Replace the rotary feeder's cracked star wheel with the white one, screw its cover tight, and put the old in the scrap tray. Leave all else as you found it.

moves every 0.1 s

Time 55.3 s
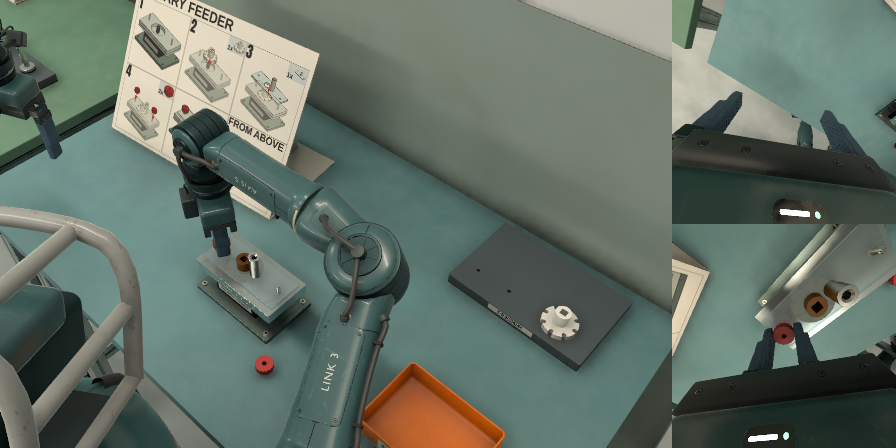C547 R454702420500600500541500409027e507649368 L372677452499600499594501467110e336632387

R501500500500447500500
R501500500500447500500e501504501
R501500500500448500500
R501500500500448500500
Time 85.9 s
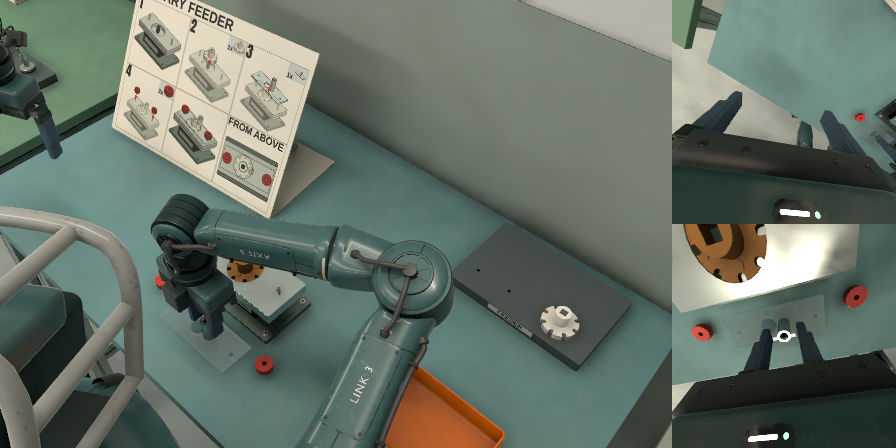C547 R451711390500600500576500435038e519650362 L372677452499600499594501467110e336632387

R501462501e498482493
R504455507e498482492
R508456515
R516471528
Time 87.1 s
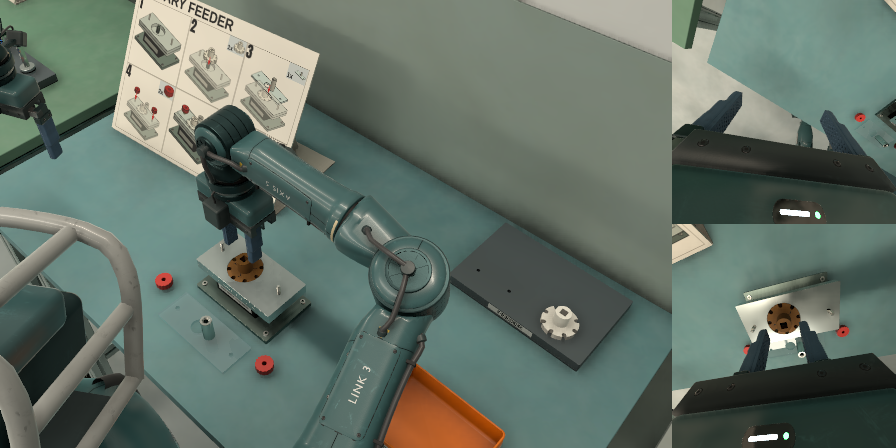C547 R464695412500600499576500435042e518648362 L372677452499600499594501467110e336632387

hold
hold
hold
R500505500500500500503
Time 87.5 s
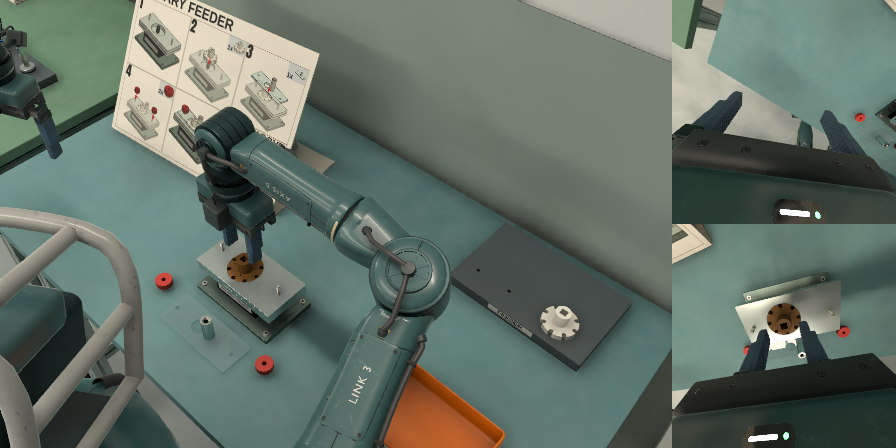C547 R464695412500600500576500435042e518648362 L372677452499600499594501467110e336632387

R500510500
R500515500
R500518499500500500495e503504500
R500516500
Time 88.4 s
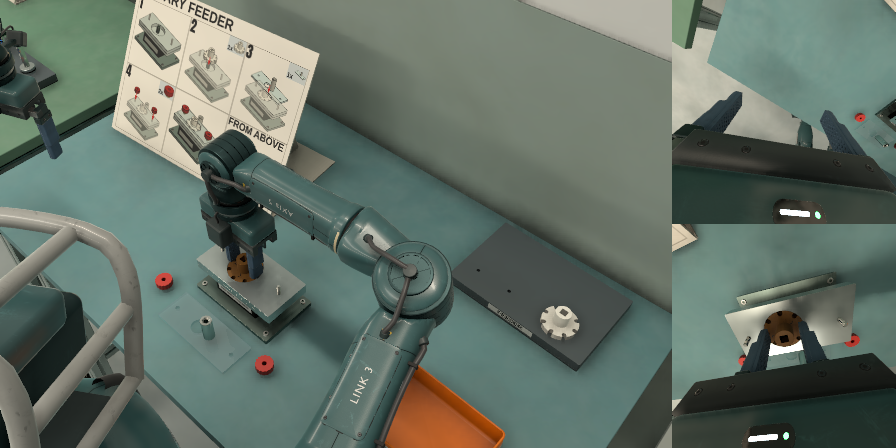C547 R464704412500600500576500435040e519651363 L372677452499600499594501467110e336632387

hold
hold
hold
hold
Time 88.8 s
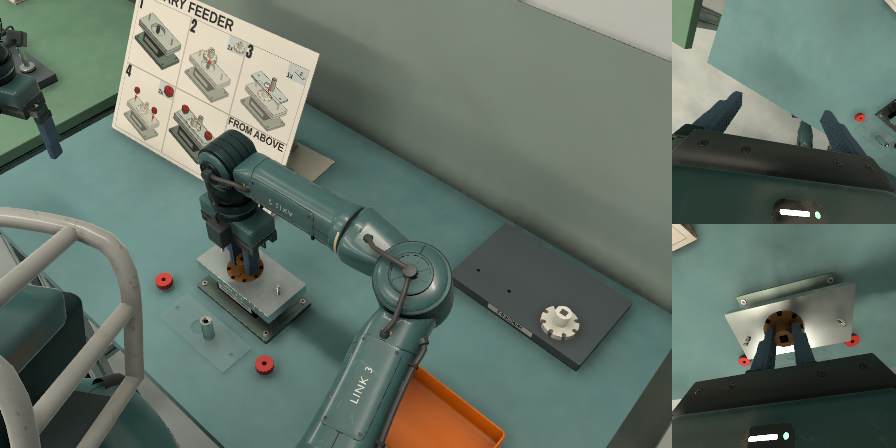C547 R464704412500600500576500435022e519651363 L372677452499600499594501467110e336632387

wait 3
R500496500
R500491500
R500486500
R501483499
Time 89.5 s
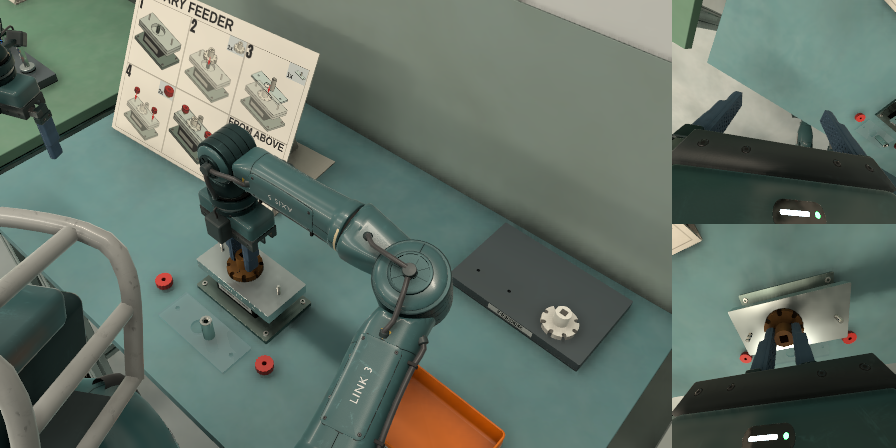C547 R464702412500600500576500435022e519650362 L372677452499600499594501467110e336632387

R504475497
R509469492
R521478481
R533493471
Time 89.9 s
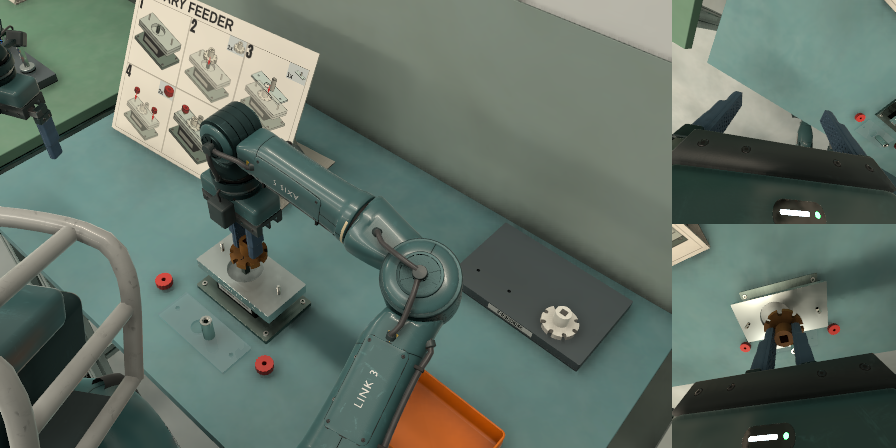C547 R467691409500600500576500435022e523646358 L372677452499600499594501467110e336632387

R541500467
R541501466e539503466
R540501466e536504464
R540501466e534507462
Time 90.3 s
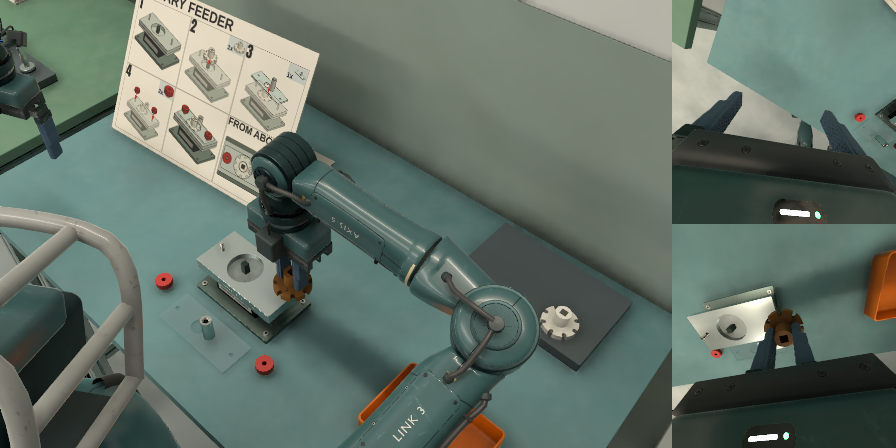C547 R486691393500600500576500435022e540647343 L372677452499600499594501467110e336632387

R540502465e531509460
R539502465e529511457
R539502465e526513456
R540502465e523515454
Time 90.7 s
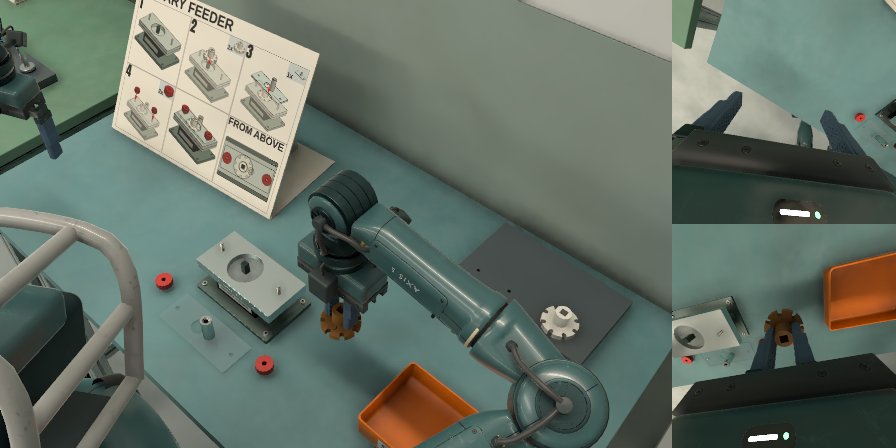C547 R503691377500600500576500435022e553652324 L372677452499600499594501467110e336632387

R539502466
R539502466
R540502466
R538504467
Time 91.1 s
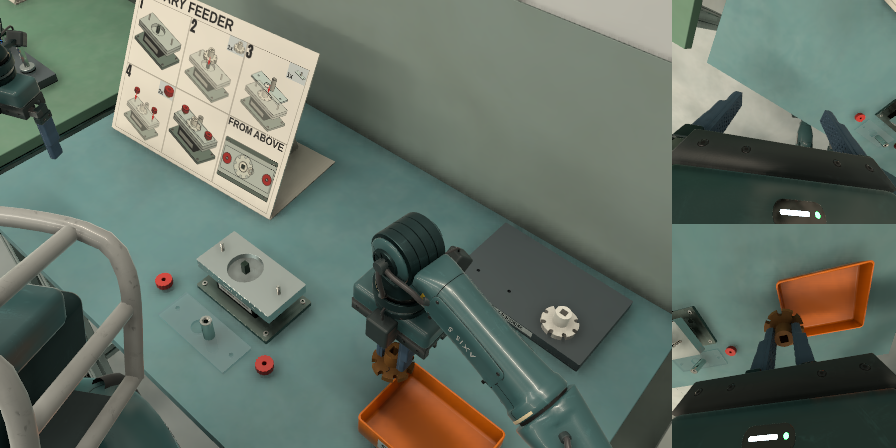C547 R518692364500600500576501435022e560661304 L372677452499600499594501467110e336632387

R531513473
R523522481
R513521490
R504514497
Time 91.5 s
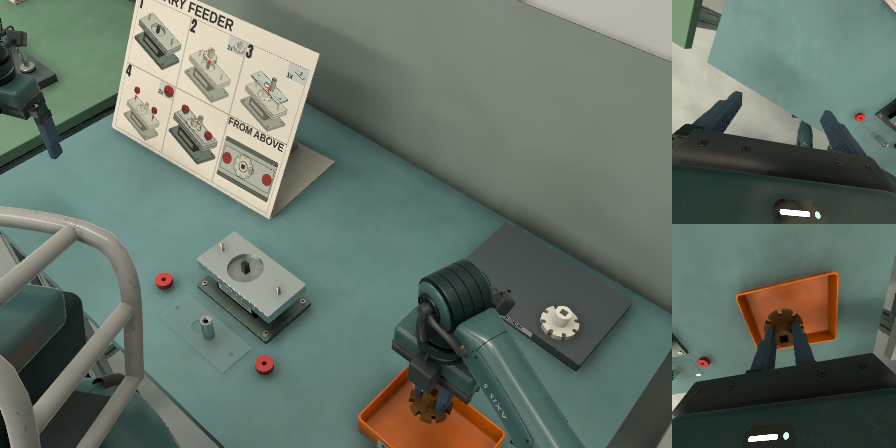C547 R530700353500600500576500435022e560668290 L372677452499600499594501467110e336632387

R500508500
R500504500
hold
R500501500
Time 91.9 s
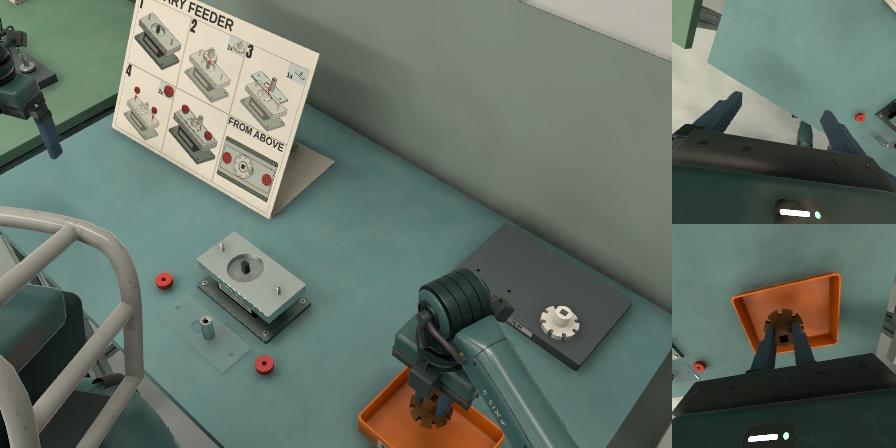C547 R530702353500600500576500435022e560669289 L372677452499600499594501467110e336632387

hold
hold
hold
R501504497
R501510494
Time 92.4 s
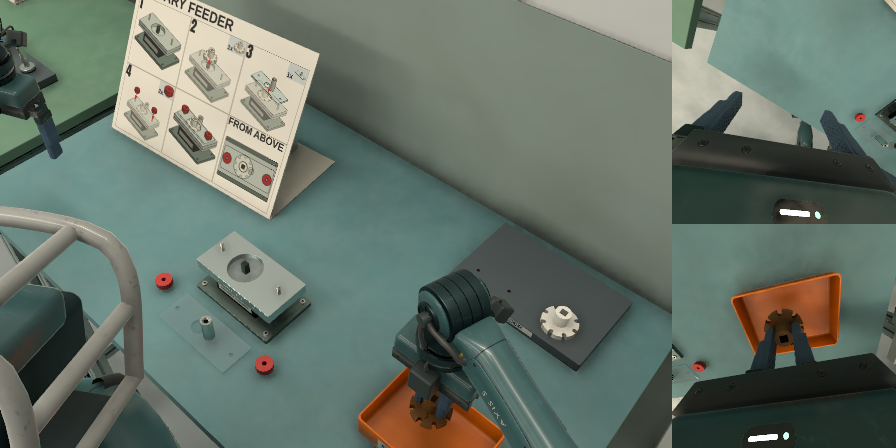C547 R530702353500600500576500435022e560670289 L372677452499600499594501467110e336632387

R501519493
R500525494
R500524496
R500519499
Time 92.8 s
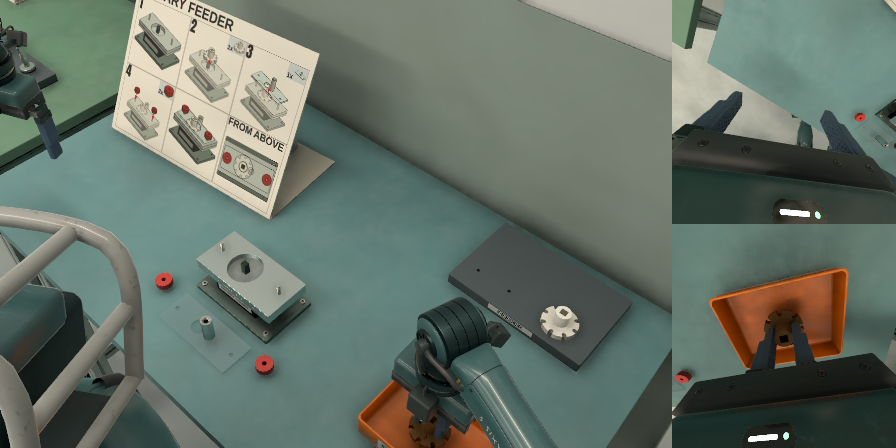C547 R531712350500600500576500435022e560673284 L372677452499600499594501467110e336632387

R500514500
R500509500
R500504500
R500501500500500500520
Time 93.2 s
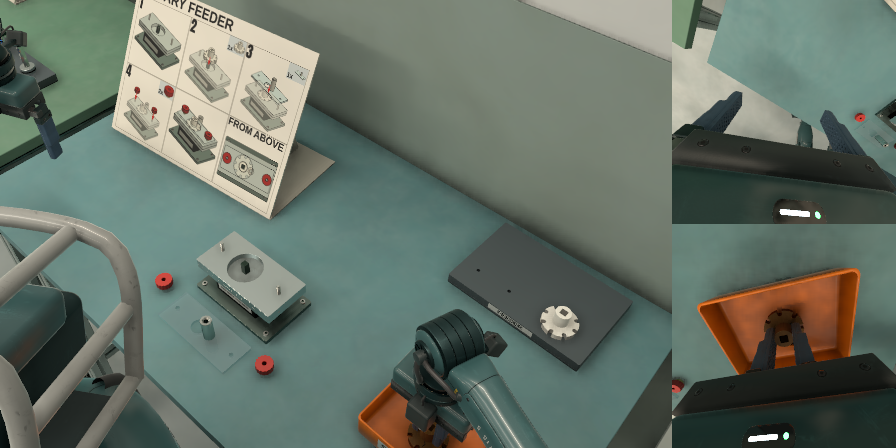C547 R531717350500600500576500435022e560674283 L372677452499600499594501467110e336632387

hold
hold
R500500500
hold
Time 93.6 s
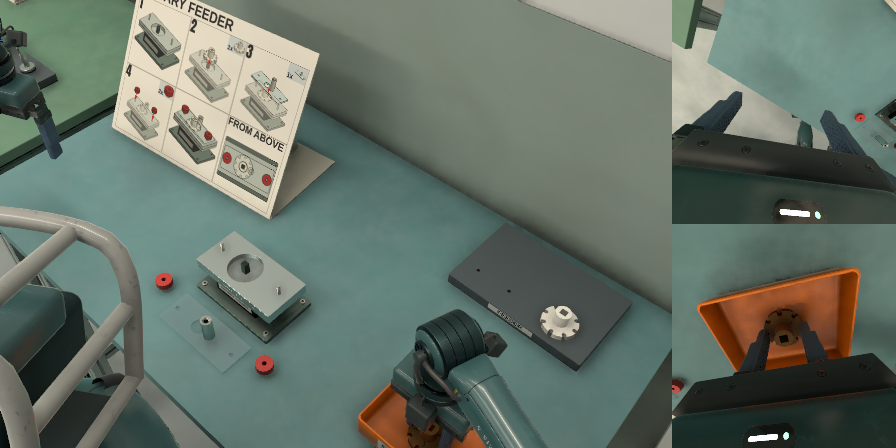C547 R531717350500600500576500435042e560674283 L372677452499600499594501467110e336632387

hold
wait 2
R500494500
R500486500500500500505
R501476500
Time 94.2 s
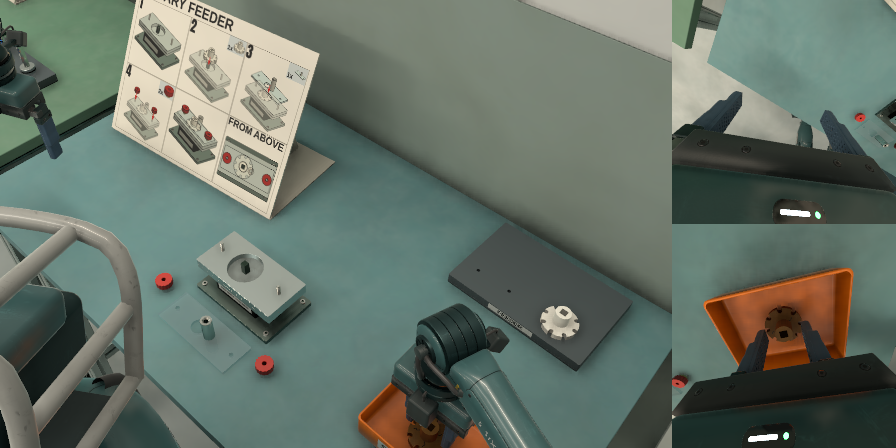C547 R531714350500600500576500435047e560673283 L372677452499600499594501467110e336632387

R501468501500500500497
R501459501500501500500
R503455503500502500500e500484514
R514460513500503500500e500483517
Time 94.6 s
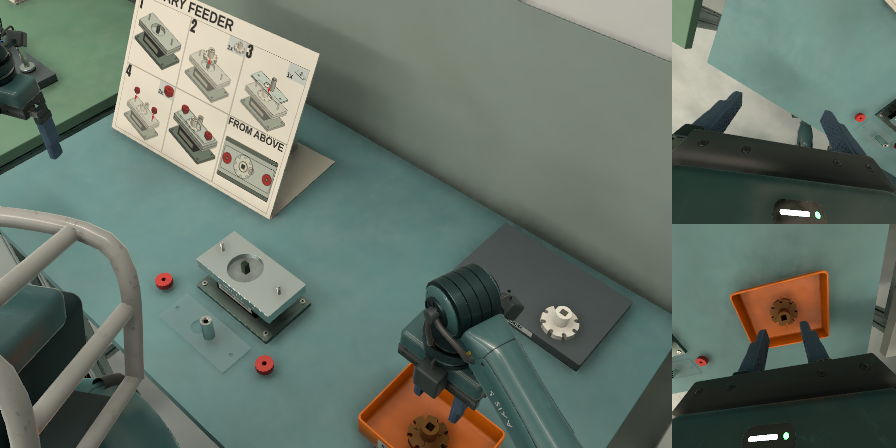C547 R531697351500600500575500434044e560669288 L372677452499600499594501467110e336632387

R526471525500504500500e500485520
R534485533500504500500
R537496536500503500500
R539501538500503500500
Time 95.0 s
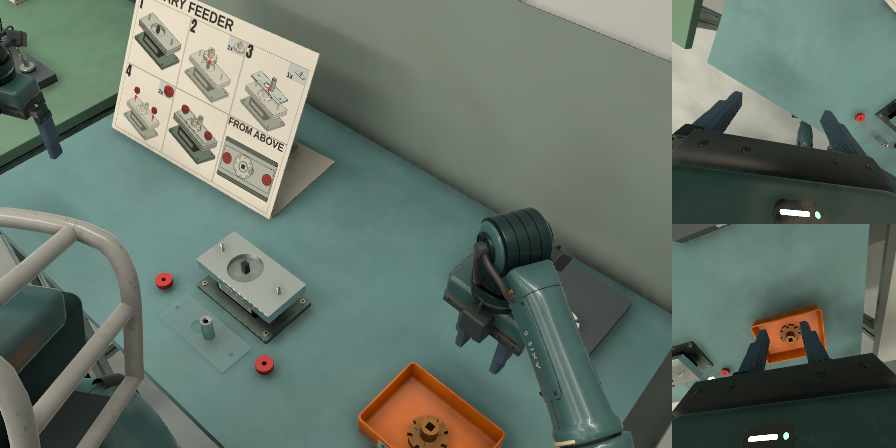C547 R547689365499600500571501430044e560664297 L372677452499600499594501467110e336632387

R540501539500503499500
R540501538500503499500
R540502537501503499500
R541502537501504499500e492490532
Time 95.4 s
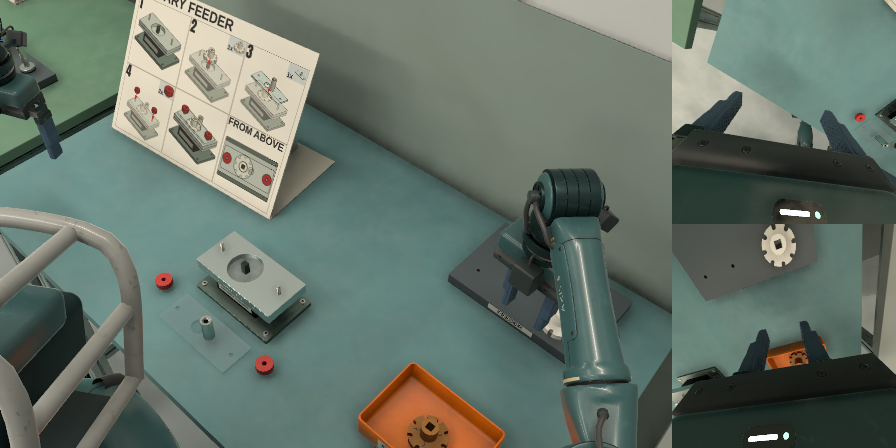C547 R564689381499600500568501426044e559661310 L372677452499600499594501467110e336632387

R540503537500504499500
R538505535500503498500
R534512532501502498500
R525520523501502499500
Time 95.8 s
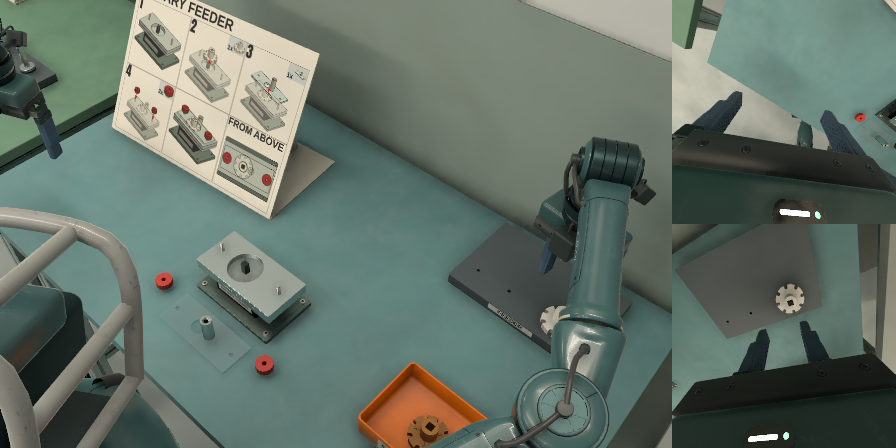C547 R579692395499600500564501423044e553658327 L372677452499600499594501467110e336632387

R515527513
R508523506
R503515502
R500508500
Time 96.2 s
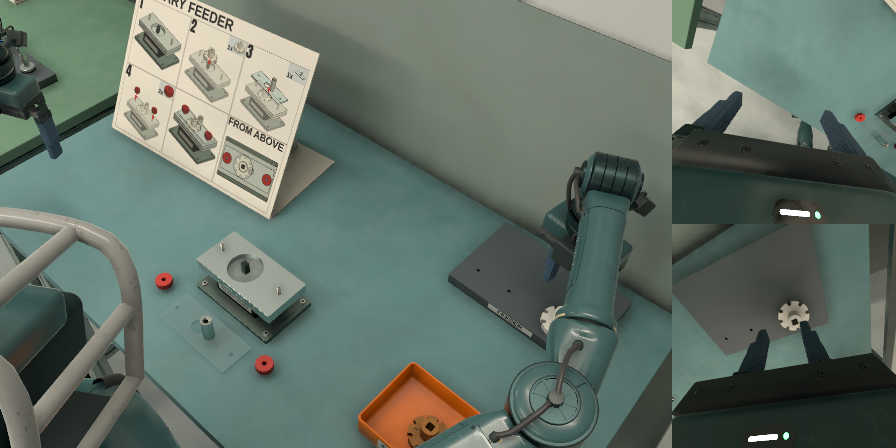C547 R582700398499600500564500423044e553661331 L372677452499600499594501467110e336632387

R500505500
R501503501
hold
R500501500
hold
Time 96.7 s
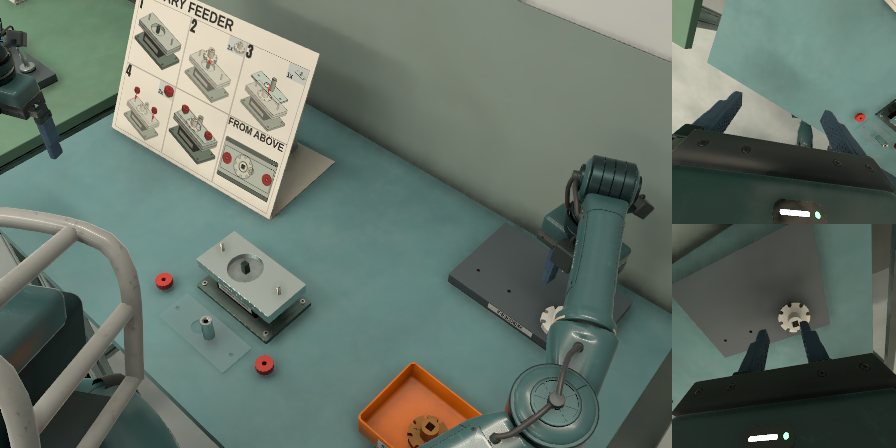C547 R582701398500600500564500423044e553662330 L372677452499600499594501467110e336632387

hold
hold
R501500498500498500503
R502501495500495500503
R503504491500491500503
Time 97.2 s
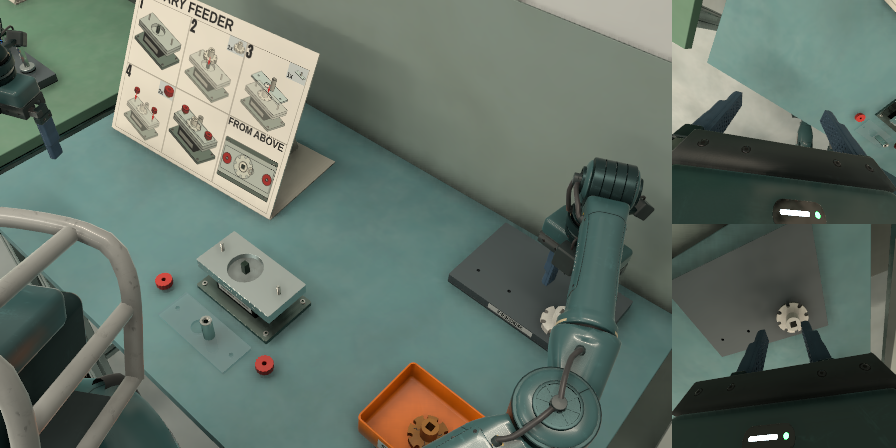C547 R583701397500600500565500424047e554662329 L372677452499600499594501467110e336632387

R503509489500490500495
R503518492500493500500
R501524497
R500522499
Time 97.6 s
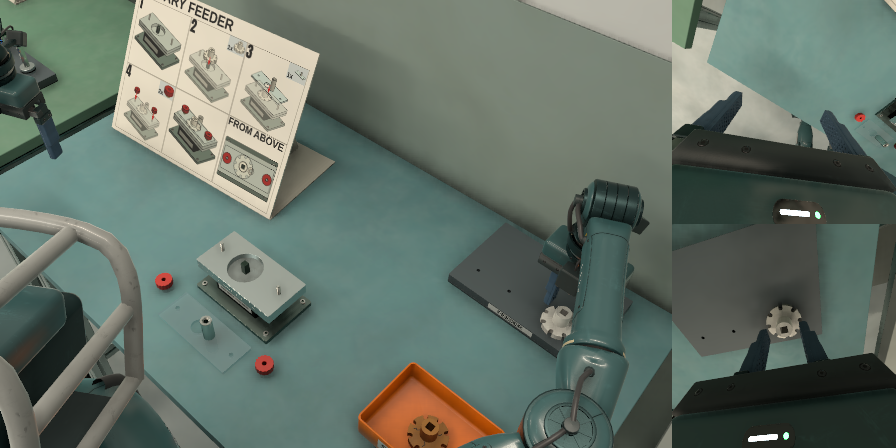C547 R584709394500600500574500433042e556666325 L372677452499600499594501467110e336632387

R500516499
R500508499
R500503500
hold
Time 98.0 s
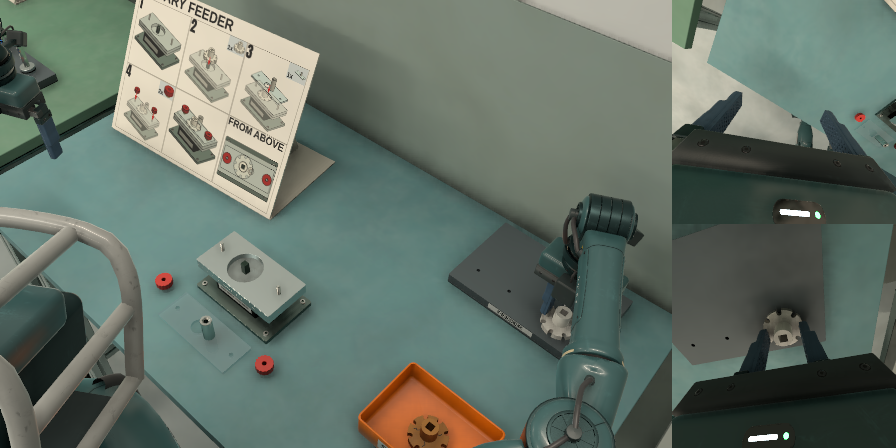C547 R584713393500600500574500432042e557667324 L372677452499600499594501467110e336632387

R500500500500500500471
hold
hold
hold
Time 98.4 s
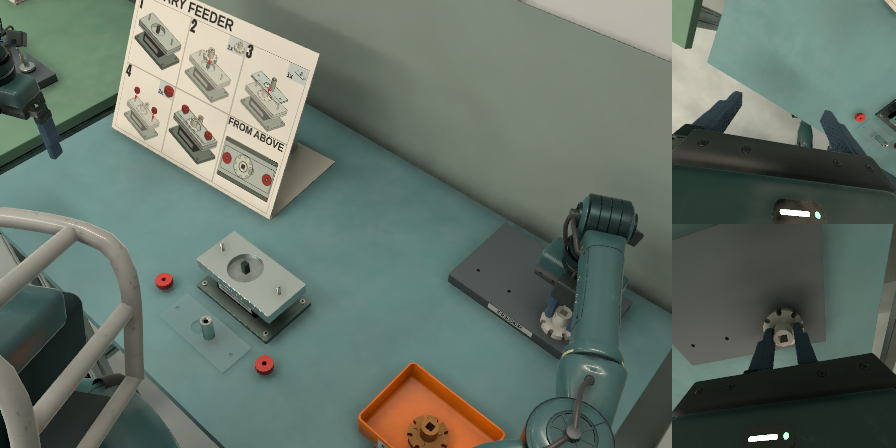C547 R584713393500600500574500432024e557667324 L372677452499600499594501467110e336632387

hold
hold
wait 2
R500494500
R500487500
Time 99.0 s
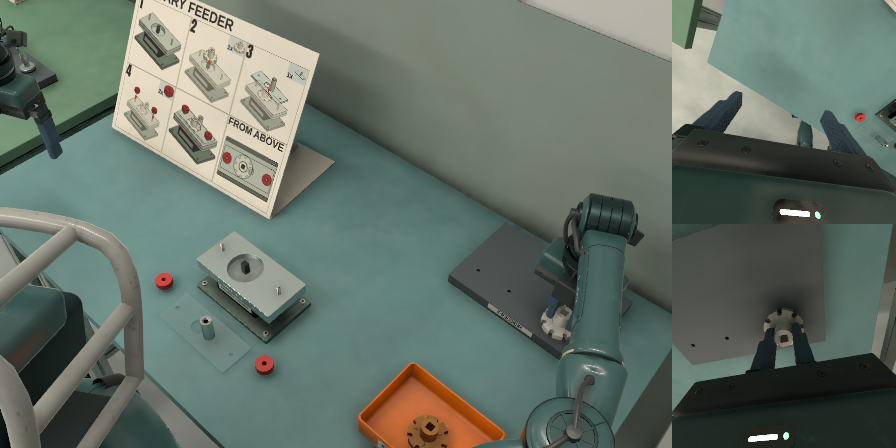C547 R584712393500600500574500432022e557667324 L372677452499600499594501467110e336632387

R500478501
R499471501
R496461501
R490456501
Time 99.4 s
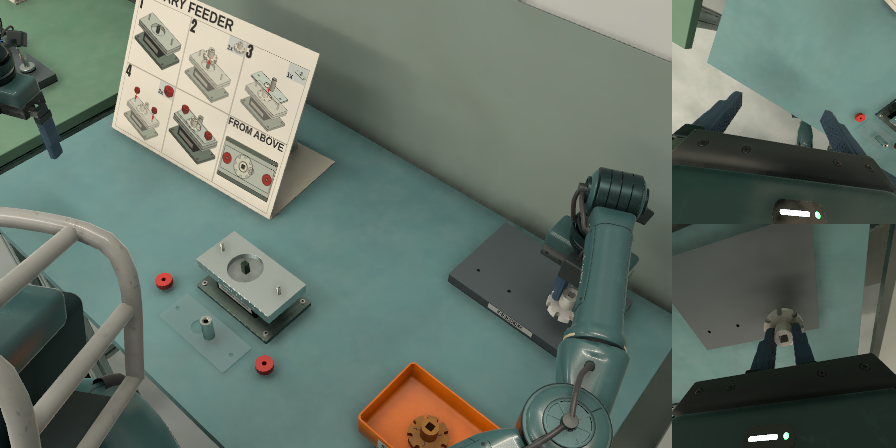C547 R583699394500600500574500432022e555662326 L372677452499600499594501467110e336632387

R474466504500499500500
R459481506e499491498
R450492507e500494497
R448497507
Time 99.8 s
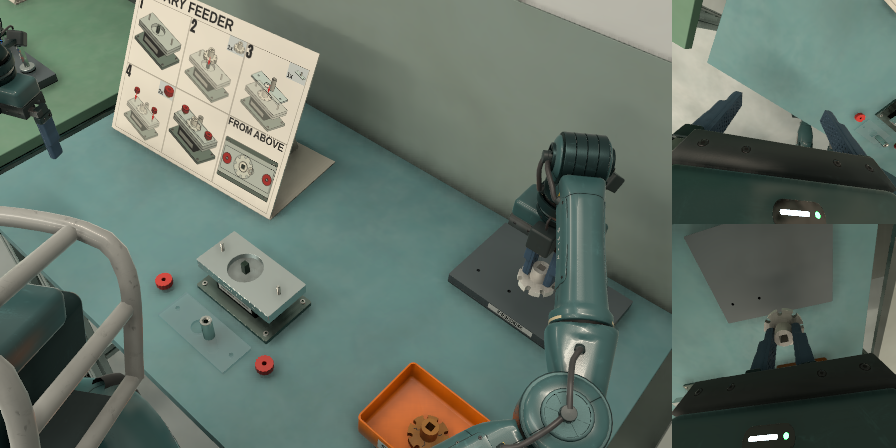C547 R570689396500600500574500433022e554657326 L372677452499600499594501467110e336632387

R446500507
R446501507500499501500
R446500507e494492509
R447500507e491487510
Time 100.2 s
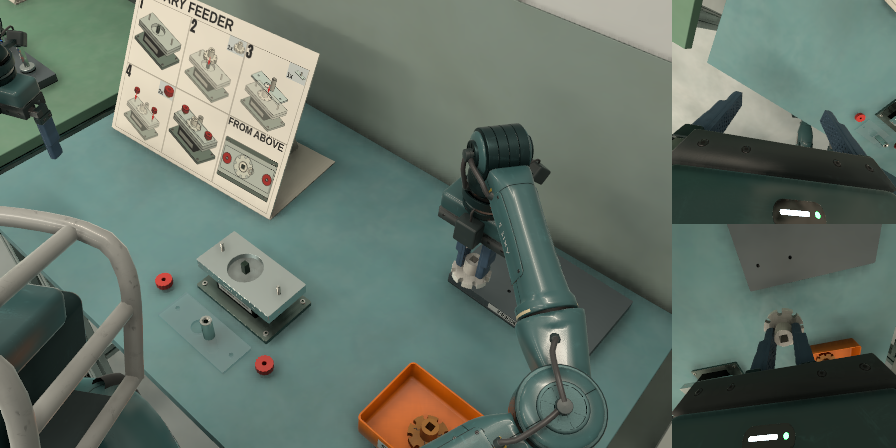C547 R544689399500600500575500434022e552656328 L372677452499600499594501467110e336632387

R447500507e490489513
R449501507499499500500e489493517
R448501508e486492520
R448501508
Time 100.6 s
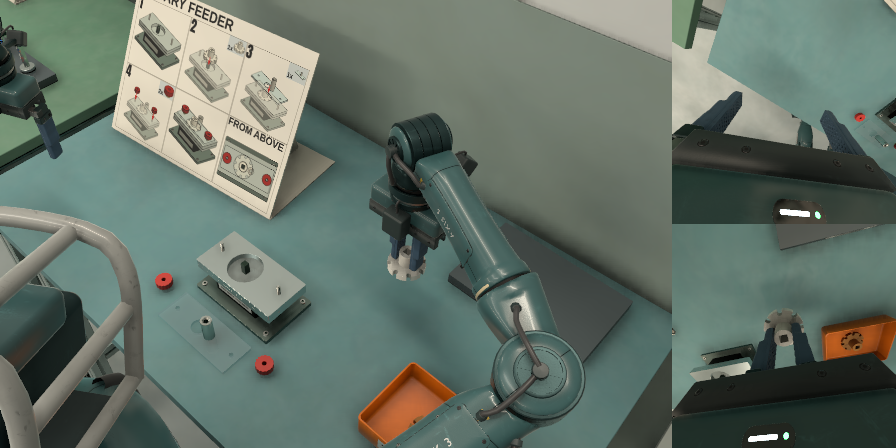C547 R521689403500600499575499434022e547652336 L372677452499600499594501467110e336632387

R449500507
R449500507501499501500
R449500508
R449500508
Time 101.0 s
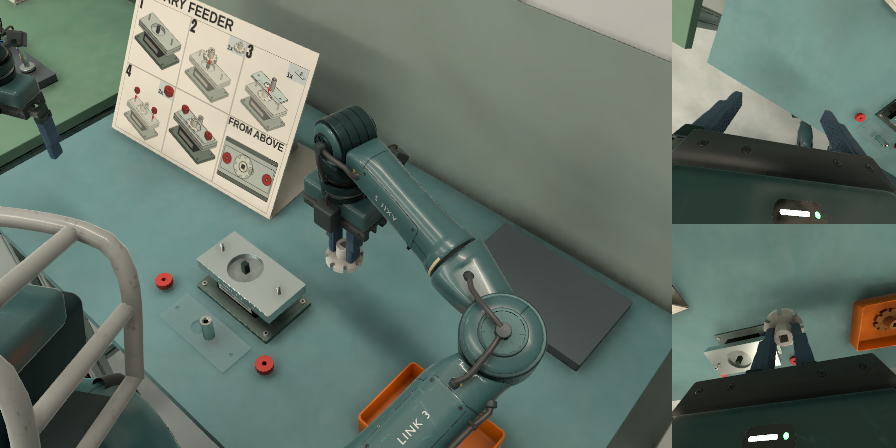C547 R499689406500600500576500435022e539649346 L372677452499600499594501467110e336632387

R448501508e472492524
R448501507e470492523
R448500507500499500500e468493522
R453500507e468495520
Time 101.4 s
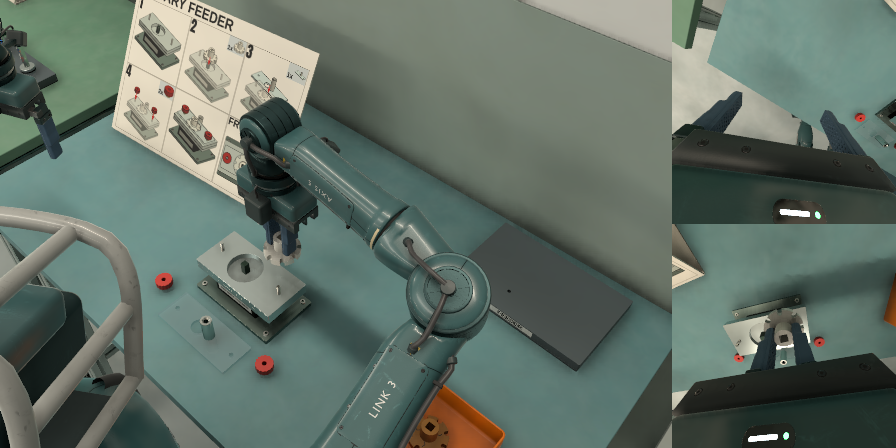C547 R479690409500600500576500435022e526646356 L372677452499600499594501467110e336632387

R463505505e475499515
R474509503e484502510
R487510502
R495509501
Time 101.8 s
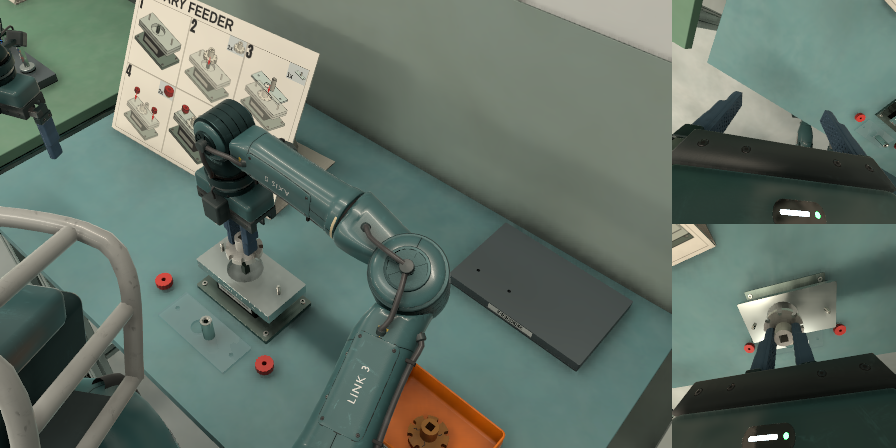C547 R464693412500600500576500435022e518646361 L372677452499600499594501467110e336632387

R499507500
R500504500
hold
R501501500
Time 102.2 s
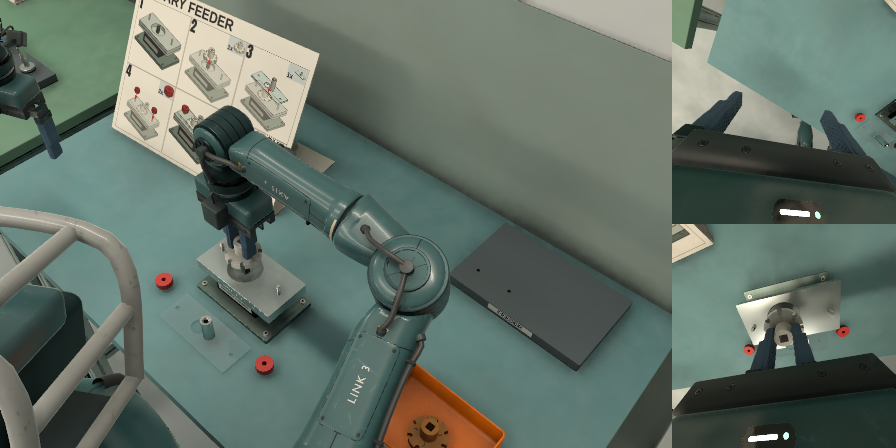C547 R464695412500600500576500436022e518647362 L372677452499600499594501467110e336632387

hold
hold
hold
R500501500
R500503500500499500500
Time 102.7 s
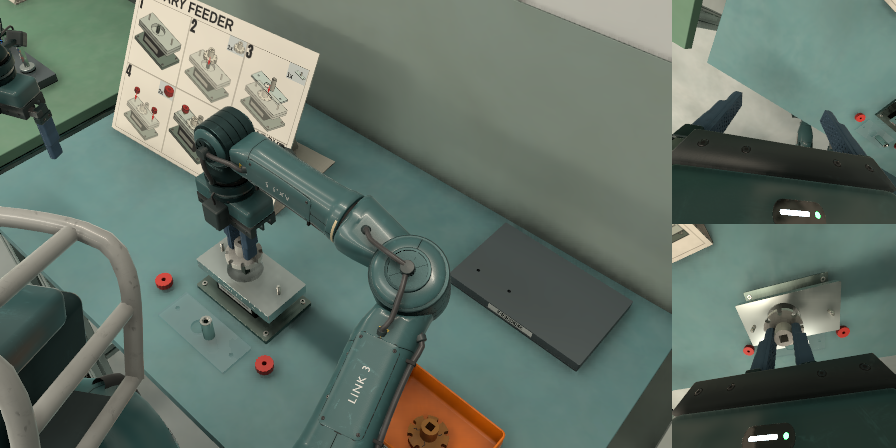C547 R464695412500600500576500436022e518647362 L372677452499600499594501467110e336632387

R500504500
R500505499
R500505499
R500505500
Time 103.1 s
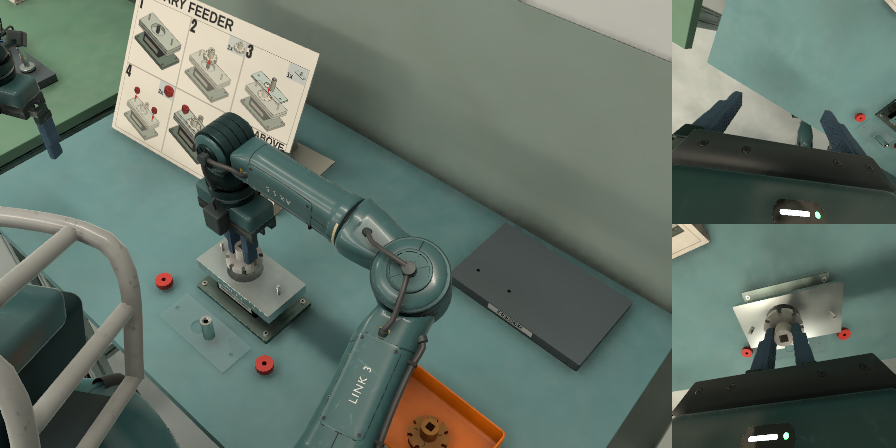C547 R464697412500600500577500436022e519648362 L372677452499600499594501467110e336632387

R500505500
R500505500
R500505501
R500506501
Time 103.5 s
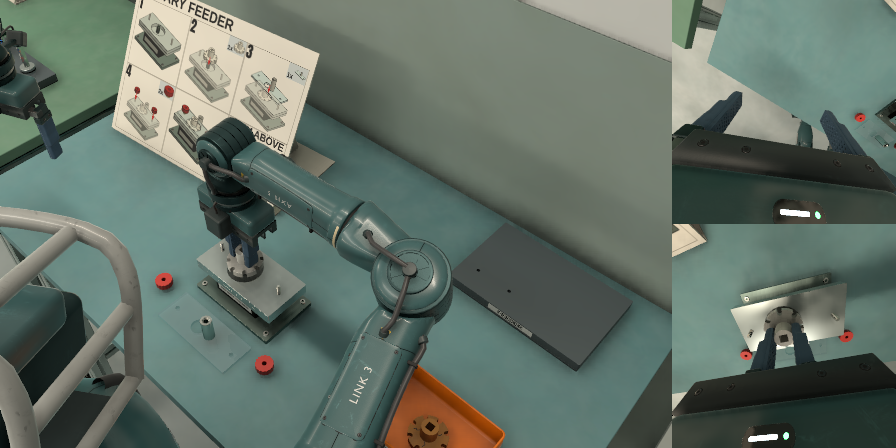C547 R464700412500600500577500436022e519649362 L372677452499600499594501467110e336632387

R500506500
R501506500
R501506501
R501505501
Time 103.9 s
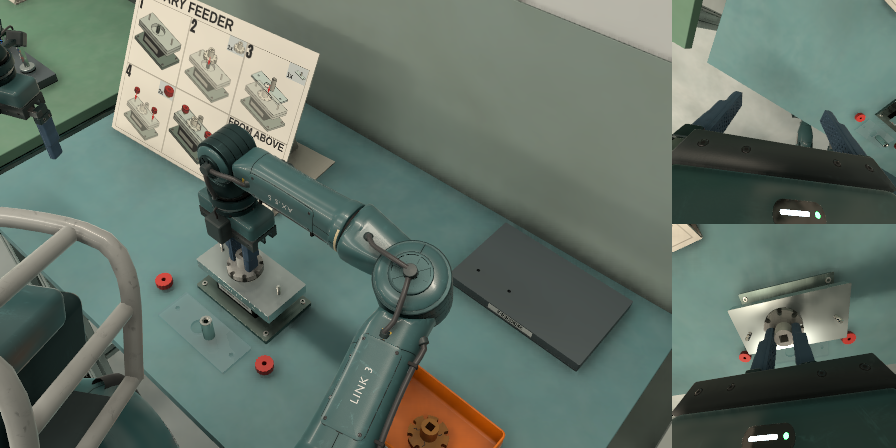C547 R464702412500600500577500436022e519651363 L372677452499600499594501467110e336632387

R501505501
R501506501
R501506501
R501505501
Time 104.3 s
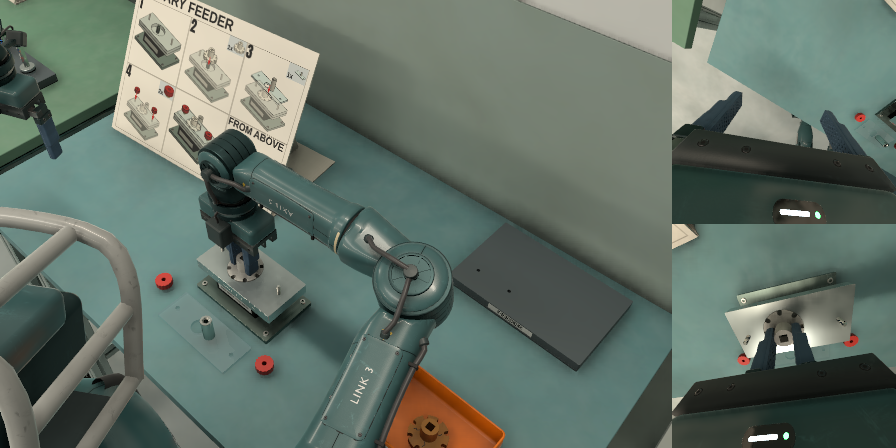C547 R464704412500600500577500436022e520652363 L372677452499600499594501467110e336632387

R501504501
hold
hold
R500500500500500500500
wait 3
R500500500500500500516
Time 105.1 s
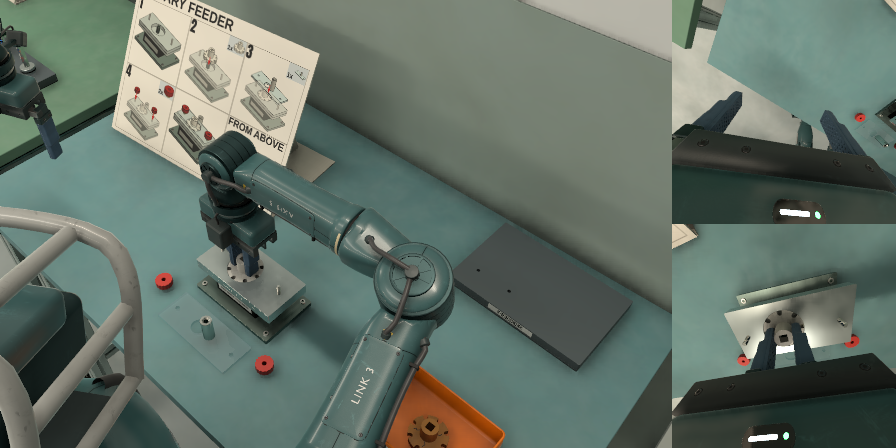C547 R464704412500600500577500436022e520652363 L372677452499600499594501467110e336632387

hold
hold
hold
R500498500
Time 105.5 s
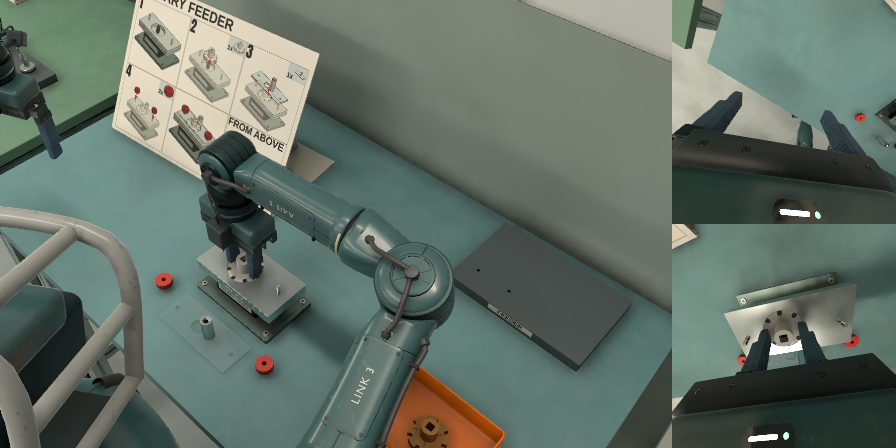C547 R464705412500600500577500436038e520652363 L372677452499600499594501467110e336632387

R500494500
R500487499
R499477497
R494475490500500500503
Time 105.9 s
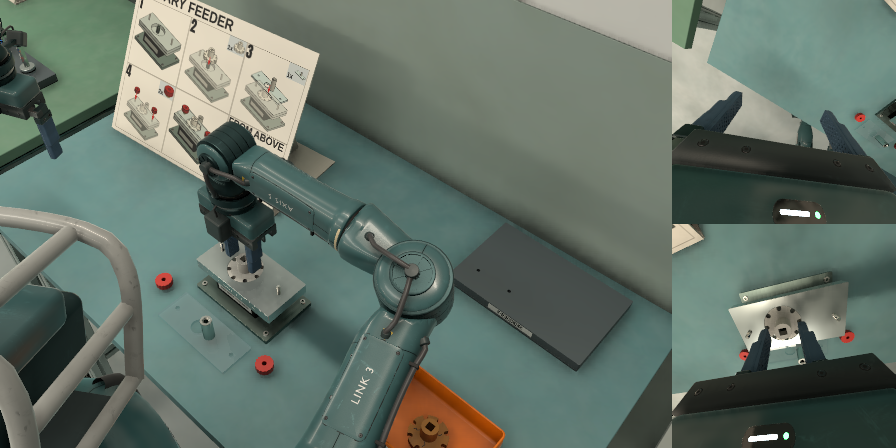C547 R464699411499600500577500436038e519649362 L372677452499600499594501467110e336632387

R484484475
R478496463500501500494
R477503461
R479509466e498494498
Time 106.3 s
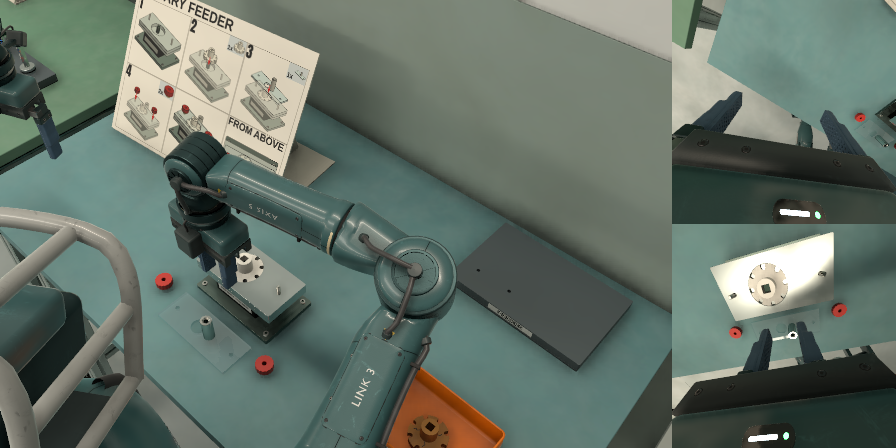C547 R455695398500600501576501435035e519646360 L372677452499600499594501467110e336632387

R485517476499500500500
R492521486
R496517494
R499510498
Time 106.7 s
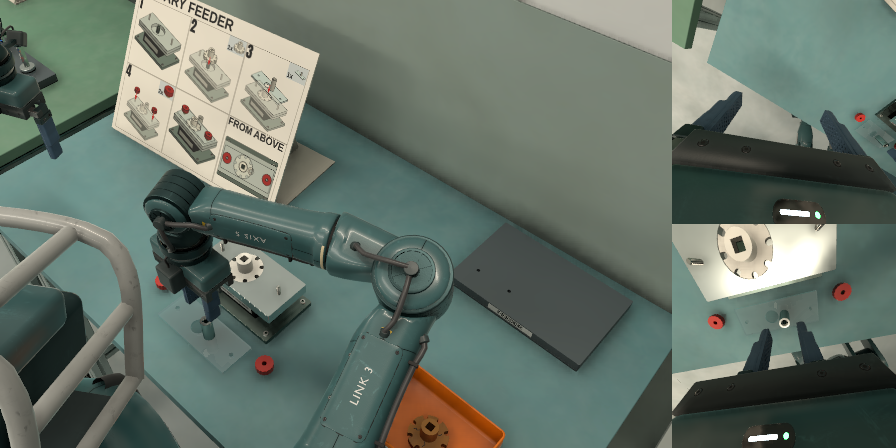C547 R451703390500600500576500435035e519646361 L372677452499600499594501467110e336632387

R500506500
hold
R500501501
hold
R500501500
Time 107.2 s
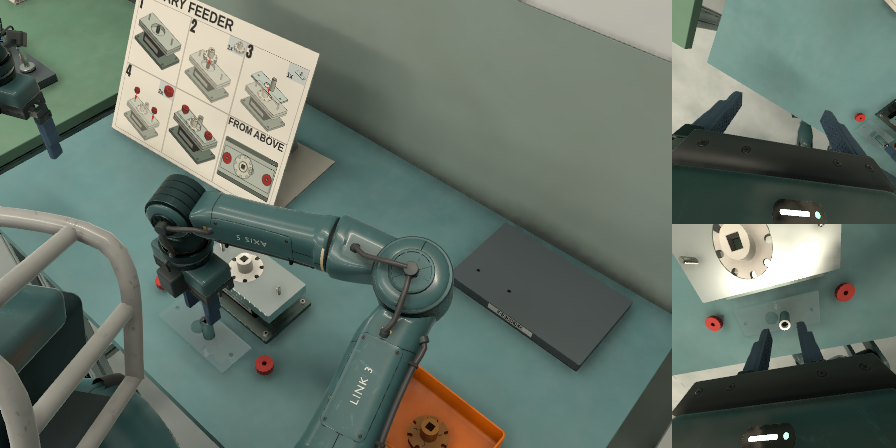C547 R451704390500600500576500435035e519647361 L372677452499600499594501467110e336632387

hold
hold
hold
R500504500500500500503
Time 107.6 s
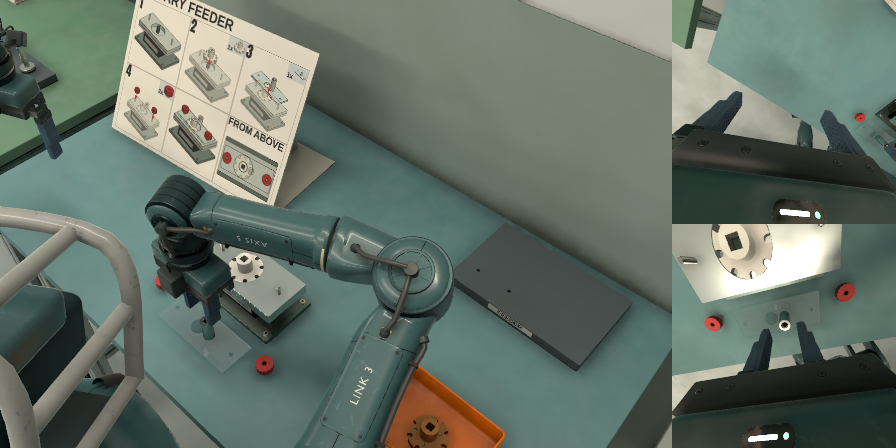C547 R451705390500600500576500435036e519647361 L372677452499600499594501467110e336632387

R500510499
R501516499500500500495
R501519499
R500517499
